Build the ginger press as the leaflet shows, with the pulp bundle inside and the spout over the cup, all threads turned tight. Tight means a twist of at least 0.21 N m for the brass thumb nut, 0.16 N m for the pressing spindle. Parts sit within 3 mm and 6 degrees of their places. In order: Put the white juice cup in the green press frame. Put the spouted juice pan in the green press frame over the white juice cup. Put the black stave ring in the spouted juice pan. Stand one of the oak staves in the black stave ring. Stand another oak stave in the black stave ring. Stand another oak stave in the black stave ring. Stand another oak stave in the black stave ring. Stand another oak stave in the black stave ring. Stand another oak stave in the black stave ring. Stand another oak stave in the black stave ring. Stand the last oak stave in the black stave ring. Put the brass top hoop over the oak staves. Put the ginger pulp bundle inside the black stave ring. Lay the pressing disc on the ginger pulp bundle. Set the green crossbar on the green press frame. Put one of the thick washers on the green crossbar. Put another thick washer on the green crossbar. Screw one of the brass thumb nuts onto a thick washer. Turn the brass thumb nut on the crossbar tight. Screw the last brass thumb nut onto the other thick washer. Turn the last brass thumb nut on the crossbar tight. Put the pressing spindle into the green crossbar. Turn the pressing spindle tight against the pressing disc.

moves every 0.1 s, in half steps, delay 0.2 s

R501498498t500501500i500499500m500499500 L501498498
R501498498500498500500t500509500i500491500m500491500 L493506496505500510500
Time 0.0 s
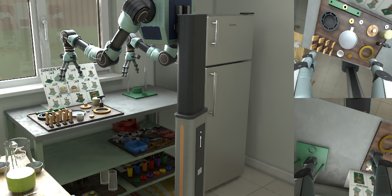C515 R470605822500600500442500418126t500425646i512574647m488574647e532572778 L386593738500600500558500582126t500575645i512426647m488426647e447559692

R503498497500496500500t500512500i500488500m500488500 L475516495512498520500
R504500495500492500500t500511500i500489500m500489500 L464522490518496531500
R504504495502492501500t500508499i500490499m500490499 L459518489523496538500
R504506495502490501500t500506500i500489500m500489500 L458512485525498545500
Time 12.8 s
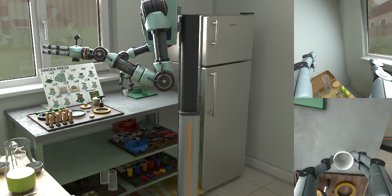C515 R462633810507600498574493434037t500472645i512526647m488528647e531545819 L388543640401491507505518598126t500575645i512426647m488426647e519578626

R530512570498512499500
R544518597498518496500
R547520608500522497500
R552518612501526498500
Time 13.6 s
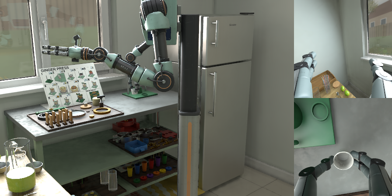C515 R474638839508600496558492419037t500472645i512526647m488528647e529529829 L387543640401491507505518598126t500575645i512426647m488426647e519578625

R559508597506528508500
R552506575508524509500
R541510553506518508500
R527512530505510507500
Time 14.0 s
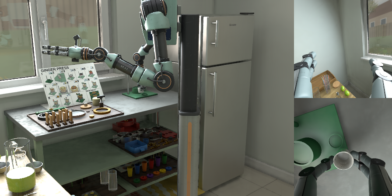C515 R487641863504600498538496408037t500472645i512526647m488528647e529526830 L387543640401491507505518598126t500575645i512426647m488426647e519578625

R512516513
R505510504502502501500
R503504500
hold
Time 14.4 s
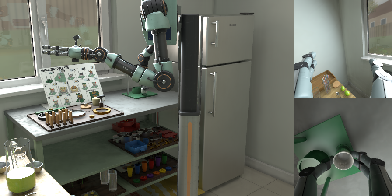C515 R491644869500600500532500405037t500472645i512526647m488528647e531529828 L387543640401491507505518598126t500575645i512426647m488426647e519578625

hold
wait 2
R501496496
hold
hold
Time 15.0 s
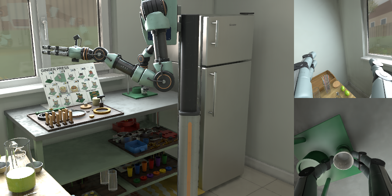C515 R492645869500600500531500405037t500472645i512526647m488528647e531530828 L387543640401491507505518598126t500575645i512426647m488426647e519578625

hold
R501500498
R503504500
R504508501
R504508501
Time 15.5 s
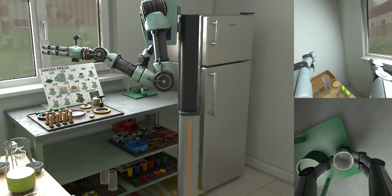C515 R491645869500600500532500405037t500472645i512526647m488528647e531530828 L387543640401491507505518598126t500575645i512426647m488426647e519578625

R503508500
R503510497
R503508497
R501506498
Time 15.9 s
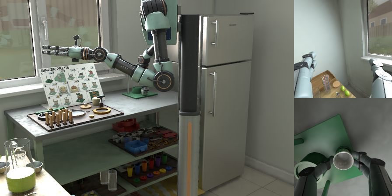C515 R492647870500600500532500405037t500472645i512526647m488528647e531534826 L387543640401491507505518598126t500575645i512426647m488426647e519578625

hold
R501498498
hold
hold
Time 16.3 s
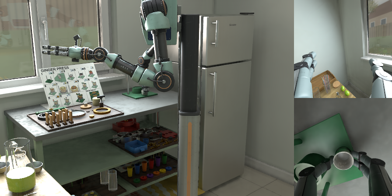C515 R492648870500600500532500405037t500472645i512526647m488527647e530536825 L387543640401491507505518598126t500575645i512426647m488426647e519578625

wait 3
Rt500513496i500490497m500488497
Rt500506499i500495499m500494499
Rt500499500i500501500m500501500
Rt500498500i500502500m500502500
Rt500497500i500503500m500503500
Rt500497500i500504500m500504500
Rt500496500i500505500m500504500
Rm500502500
